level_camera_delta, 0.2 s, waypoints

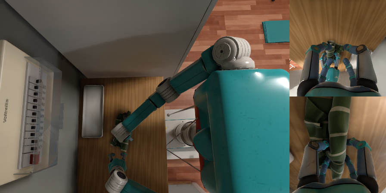R -106 1098 -3, 0 100 0, 66 0 -75, 49, tips 0 -30 124, 33 0 124, 0 32 124, -32 0 123. L -134 1009 -136, -11 95 29, -70 13 -71, 44, tips 0 29 123, 29 0 123, 0 -29 123, -29 0 123. Base. Camera 1111, 0 98 18, 100 0 0

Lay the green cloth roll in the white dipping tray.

R500502500500500500485t500505499i494500499m500494499r505500499 L500499500498500500501t500500500i501500500m500499500r499500500 B500500500
